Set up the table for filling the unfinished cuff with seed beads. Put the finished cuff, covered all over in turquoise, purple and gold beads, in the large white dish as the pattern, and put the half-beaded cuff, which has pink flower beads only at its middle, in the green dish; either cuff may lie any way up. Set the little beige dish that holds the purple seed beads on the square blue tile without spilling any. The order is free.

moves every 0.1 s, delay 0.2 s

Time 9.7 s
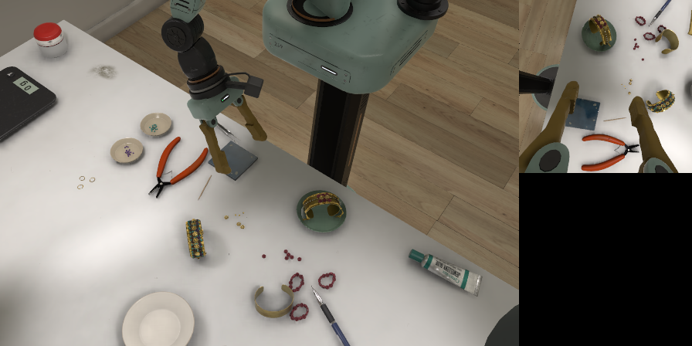C553 R489669389536586465432498427082e487573422

R456500515497519498500
R454500516497519498500
R452500516497520498500
R450500517496520498500
R448501519496520499500
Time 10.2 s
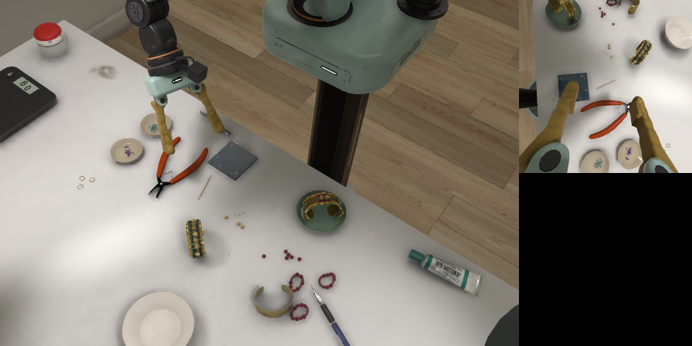C553 R467669396526582449411500454082e479579433

R447503520496520500500
R450507520497518500500
R457512518497515500500
R470517513498511500500
R483518507499507501500
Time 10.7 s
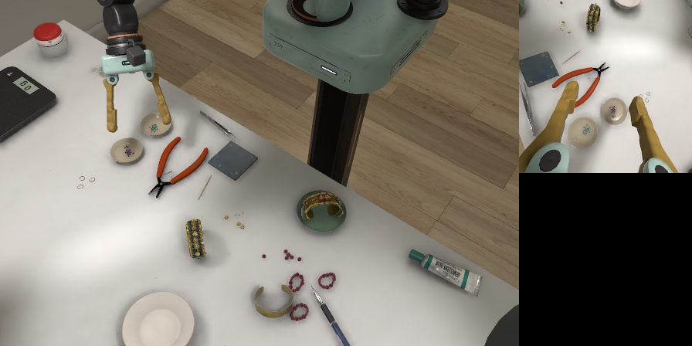C553 R442670406510578438401500485082e473593443

R493512503
R497505501
hold
hold
hold
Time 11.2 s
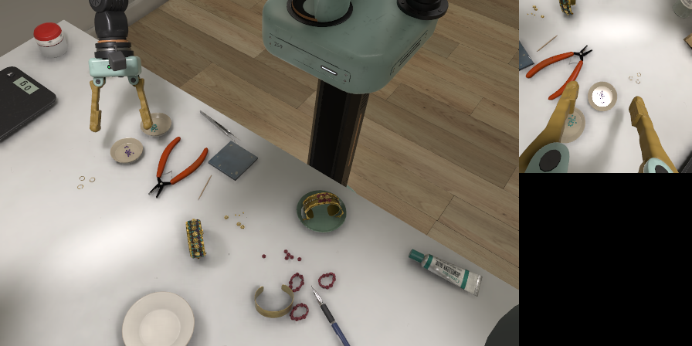C553 R435676409504577436400500493082e472599445

R500509497
R500519495
R501524493
R500523494
R500519495
R500515496
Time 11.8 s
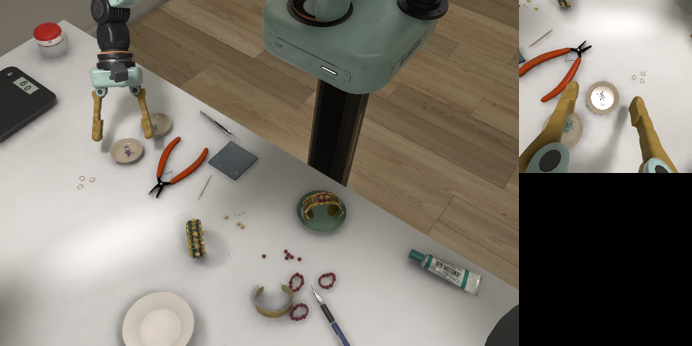C553 R435684406505577436400500493082e472607443

R500508498
hold
hold
R500500500500500500488
hold
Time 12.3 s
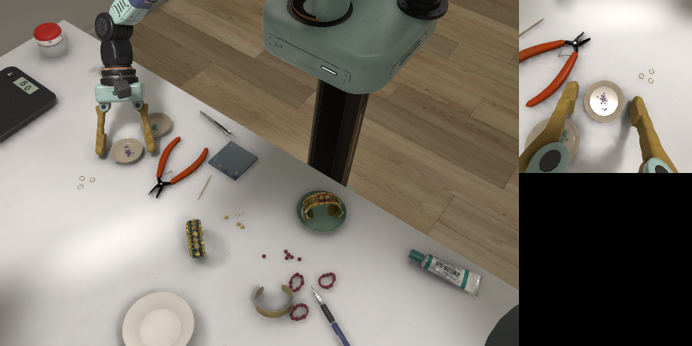C553 R435689405504577436400500493082e472611443

R500500500
hold
hold
hold
R500500500500500500494
hold
